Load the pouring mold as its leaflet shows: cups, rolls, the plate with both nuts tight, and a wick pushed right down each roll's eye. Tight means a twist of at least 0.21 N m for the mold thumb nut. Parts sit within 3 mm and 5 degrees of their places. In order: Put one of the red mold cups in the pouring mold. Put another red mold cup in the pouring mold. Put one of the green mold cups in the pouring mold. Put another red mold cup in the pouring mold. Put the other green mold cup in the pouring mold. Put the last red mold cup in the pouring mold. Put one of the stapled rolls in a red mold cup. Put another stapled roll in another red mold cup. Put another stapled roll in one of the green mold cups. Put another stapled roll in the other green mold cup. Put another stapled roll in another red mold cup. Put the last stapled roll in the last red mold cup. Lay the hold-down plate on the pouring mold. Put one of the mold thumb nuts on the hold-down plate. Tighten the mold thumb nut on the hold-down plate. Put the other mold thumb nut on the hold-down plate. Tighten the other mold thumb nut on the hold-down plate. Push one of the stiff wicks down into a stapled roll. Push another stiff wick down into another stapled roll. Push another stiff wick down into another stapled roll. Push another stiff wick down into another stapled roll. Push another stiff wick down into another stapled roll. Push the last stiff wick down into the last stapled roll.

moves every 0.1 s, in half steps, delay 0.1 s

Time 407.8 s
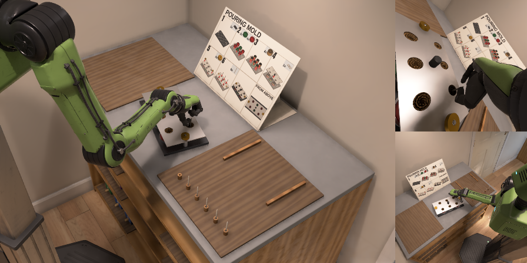C543 R494757540528596503542485589005t517532606i518561608m506543574r490541566e439703452

R504472502498528522500
R504476502501536526500
R504476498503538526500t500497500i499503500
R503482488503540524500
R501488476504538522500
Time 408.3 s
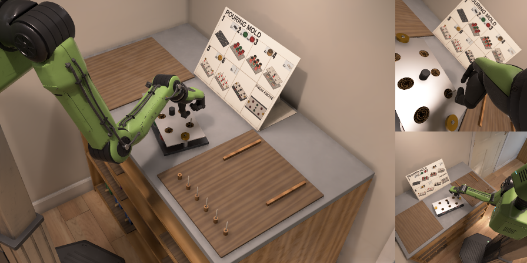C543 R494750540508600499568495573007t517531606i518563608m506543574r490541566e442702455

R498494444503530512500i500501500
R495498414500522504500
R493500398500518500500
R493500396500516500500
R491500398500514500500
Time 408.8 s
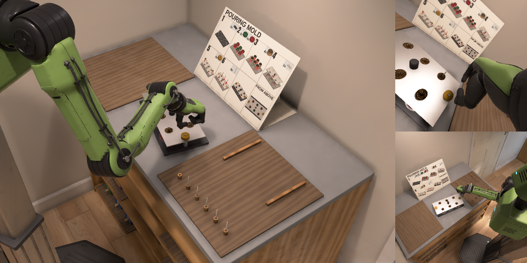C543 R493749520500600500584500555009t517529606i518564608m506543574r490541566e444700440

R491500400500514500500
R491500400498510500500
R491500402498506500500
R493502418
R495502438500498500500
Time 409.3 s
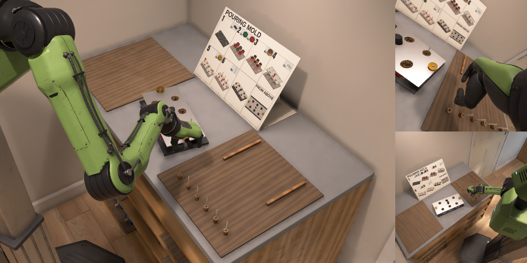C543 R490748494500600500588500547009t517529606i518564608m506543574r490541566e450686413

R496502468
R497500490500498500500
hold
hold
B500500499
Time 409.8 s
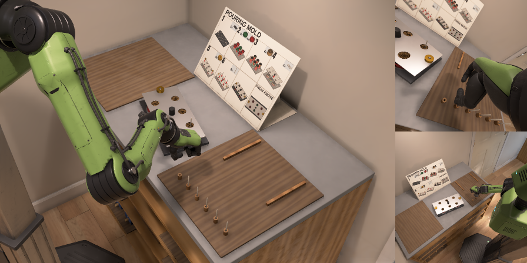C543 R490749488500600500587500548009t517529606i518565608m506543574r490541566e454678406

B500500489
B500500474
B500500463
R500500498 B500500467
B500500482
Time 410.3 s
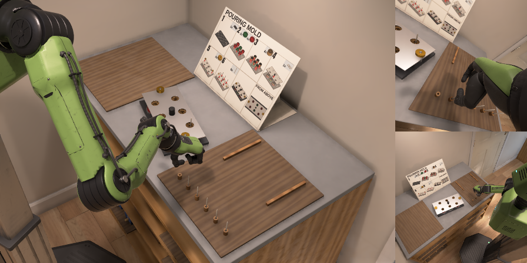C543 R492749479500600500591500542009t517529606i518565608m506543574r490541566e450679401

R500500502
hold
hold
hold
hold
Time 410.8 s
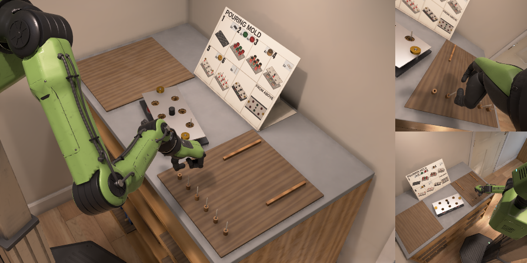C543 R492749477500600500592500540009t517529606i518565608m506543574r490541566e448679398

R503514494500498500500
R507528489500496500500
R509530489500494500500
R507526489
R505516493500498500500
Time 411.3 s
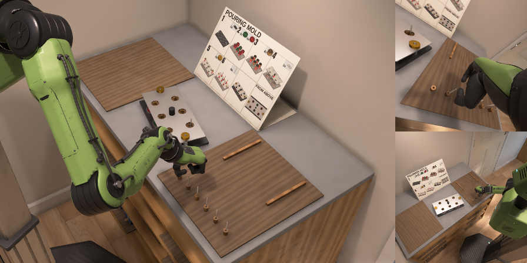C543 R494754475500600500590500543009t517529606i518565608m506543574r490541566e447679398

hold
hold
hold
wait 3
R494512505500496500500
R493526509500492500500
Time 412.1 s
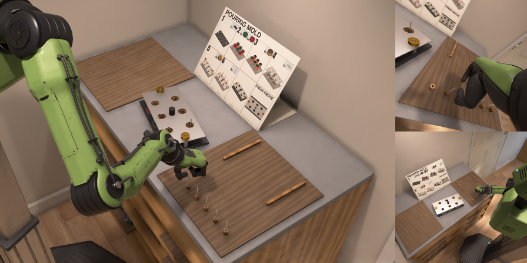C543 R494755474500600500590500543009t517529606i518565608m506543574r490541566e447680399

R495532507500492500500
R496528502500494500500
R500516500
hold
hold
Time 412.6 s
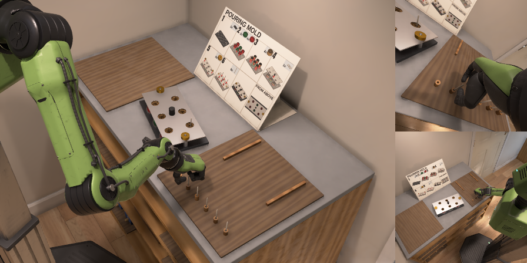C543 R493762475500600500588500548009t517529606i518565608m506543574r490541566e443684401

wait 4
Rt500505500i500495500
hold
Ri500495500
Ri501495500
Rt500501500i501495500
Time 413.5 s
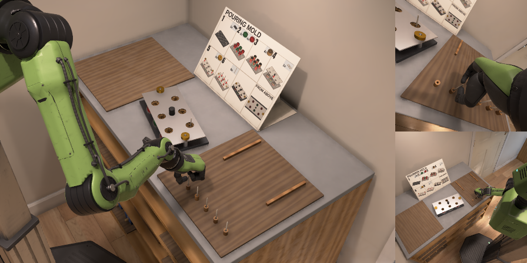C543 R493762475500600500588500548003t517534606i518560608m506543574r490541566e443684401

Rt500501500i501495500
Rt500502500i500495499
Rt500503500i500495499
Rt500503500
Rt500499500i500500501
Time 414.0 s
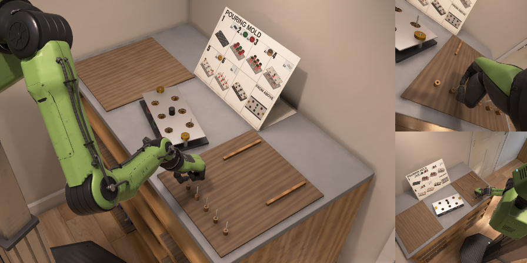C543 R493762475500600500588500548000t517536606i519553608m506543574r490541566e443684401

Rt500500499i500499499m500500499r500500499
Rm500500498r500500498
Rt500502499i500498499m500500497
Rr500500498
hold
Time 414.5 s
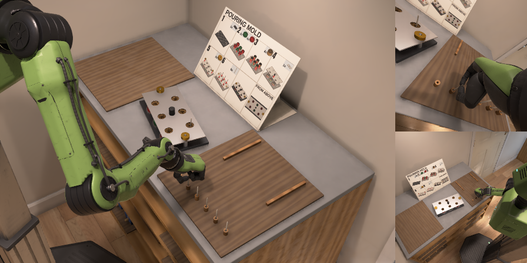C543 R493762475500600500588500548000t517536606i519552607m506543572r490541564e443684401

Rm500500499
Rr500500499
R498490500
R498470500500504500500
R500452502500510500500
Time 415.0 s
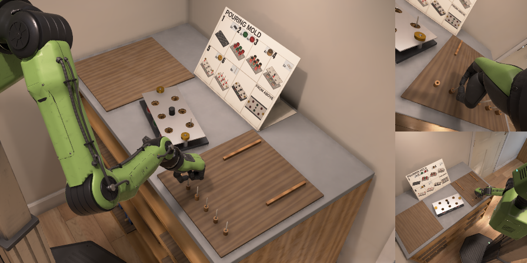C543 R493760475500600500588500548000t517536606i519552608m506543571r490541562e443683401

R500440500500516500500
R495430511500520500500
R489422527498524500500
R482436554498512500500
R471466584500488500500
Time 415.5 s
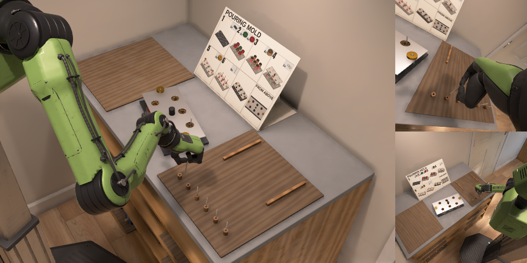C543 R492742479500600500595500533000t517536606i519552608m506543571r490541562e449679399

R465490604500470500500
R462498611500464500500
R462500609500464500500
R462502609500464500500
R462502609500466500500
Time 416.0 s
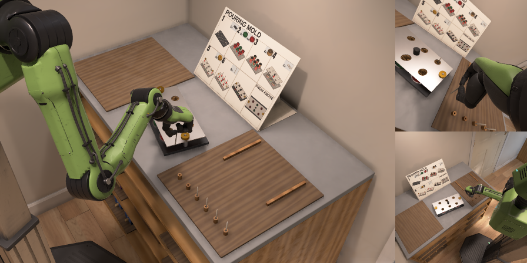C543 R484740503500600500584500554000t517536606i519552608m506543571r490541562e436697421

R462500609500466500500
R465500600500470500500
R471500582502474500500
R480500555502484500500
R488500523500492500500
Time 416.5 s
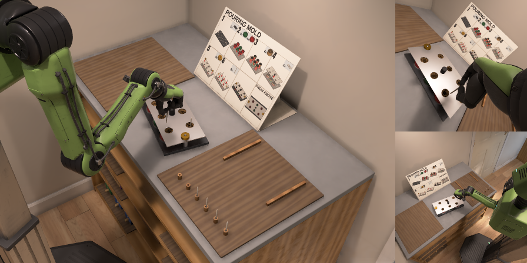C543 R474740531500600500564500577000t517536606i519552608m506543571r490541562e426705447

hold
hold
hold
hold
R504524502507494491500
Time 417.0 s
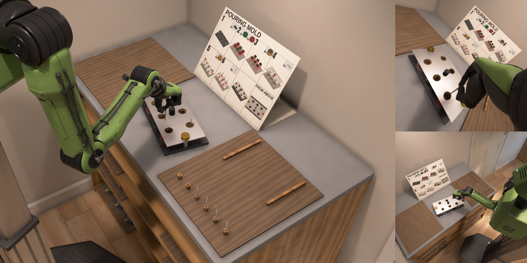C543 R474740533500600500562500578000t517536606i519552608m506543571r490541562e425705450

R508544499510488483500
R508546495510488485500
R506534497507492489500
R502528500
R500524500
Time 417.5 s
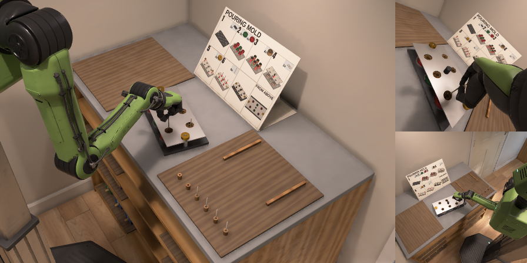C543 R475749533510599506556489582000t517536606i519552608m506543571r490541562e422705445

R500514500
hold
R500500500
hold
hold
hold
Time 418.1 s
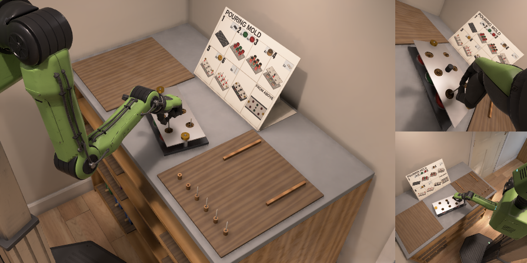C543 R475752533510599507556489582000t517536606i519552608m506543571r490541562e422705445

hold
R500500500
R502500502
hold
hold
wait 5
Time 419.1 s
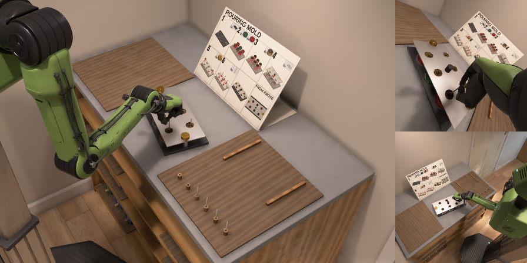C543 R476752533510599507556489582000t517536606i519552608m506543571r490541562e422705445

R500502498
R500506498502500500500
R500512498
R500516500
R500520500
R500524500
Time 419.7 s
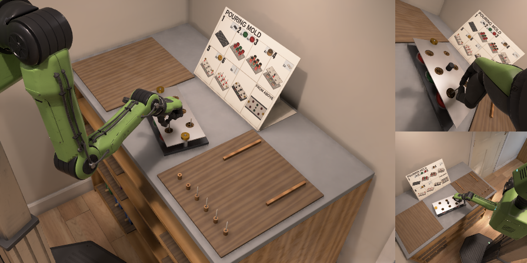C543 R476754533511599507556488582000t517536606i519552608m506543571r490541562e422705445

R500526500
R500524500500498500500
R500514500
hold
R500500500500500500500
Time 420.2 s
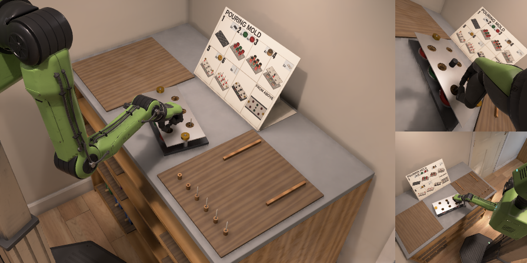C543 R476760533511599507555488583000t517537606i519552608m506543571r490541562e422705446

hold
Rt501501500
hold
Rt500499500i500501500
Rt500498500i500502500
Rt500496500i500504500
Rt499495500i499505500
Rt500496500i499508500m500500502r500500502
Rt500499500i499506500r500500503
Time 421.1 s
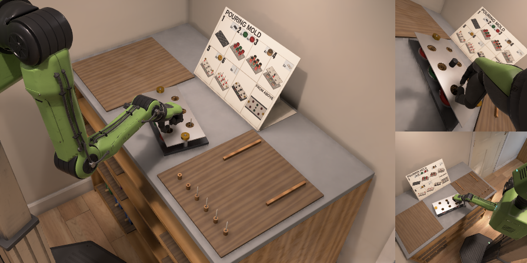C543 R476760533511599507555488583003t517532606i519557608m506543571r490541562e422705446

R500496500m500500502
R500478502m500500502
R502458500498504504500t500498501i499503500r500500501
R507448487493516513500
R515450470488528521500t500498500
